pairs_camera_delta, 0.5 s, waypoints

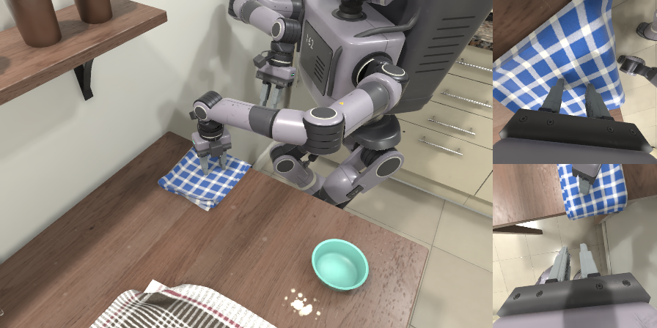R 62 -166 1004, -20 87 45, -85 -39 36, 22. L -94 8 1002, -1 72 69, 92 -27 29, 42. Camera 1486, 2 -71 -70

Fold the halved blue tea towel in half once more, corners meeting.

R: position x=-1 y=+1 z=+0 rotation rx=+0.0 ry=+0.0 rz=+0.0 | L: position x=-24 y=+33 z=-27 rotation rx=+0.0 ry=+0.2 rz=-0.8
